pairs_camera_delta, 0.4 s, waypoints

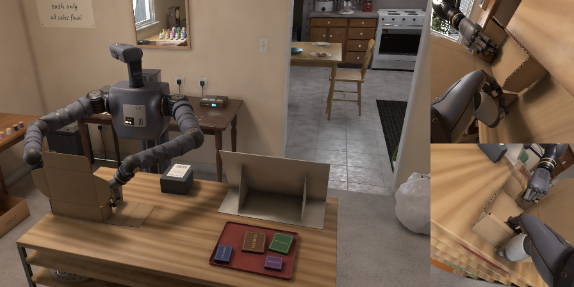R -646 236 1675, 7 94 34, 96 3 -27, 35, tips 15 33 124, 21 84 125, 4 83 125, -13 81 122, -28 74 109. L -436 264 1581, -7 99 10, 97 10 -24, 0, tips 18 -38 105, 19 -51 109, 7 -46 62, -10 -43 56, -22 -42 51. Base. Camera 945, -3 -90 -43

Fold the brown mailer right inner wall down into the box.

R: position x=-5 y=+7 z=+3 rotation rx=+1.0 ry=+0.1 rz=+0.5 grip=-22 thumb thumb_x=+4 thumb_y=+30 thumb_z=-14 index index_x=-1 index_y=-20 index_z=-3 middle middle_x=+1 middle_y=-12 middle_z=-2 ring ring_x=+1 ring_y=-5 ring_z=-1 little little_x=+1 little_y=+6 little_z=+0 | L: position x=+0 y=+10 z=+5 rotation rx=+0.5 ry=+0.2 rz=-0.6 grip=+1 thumb thumb_x=+2 thumb_y=-18 thumb_z=-11 index index_x=+4 index_y=+18 index_z=-14 middle middle_x=+0 middle_y=+1 middle_z=+1 ring ring_x=+0 ring_y=+0 ring_z=+0 little little_x=+0 little_y=+0 little_z=+0 | base forward=+0 left=+0 turn_left=+0.0
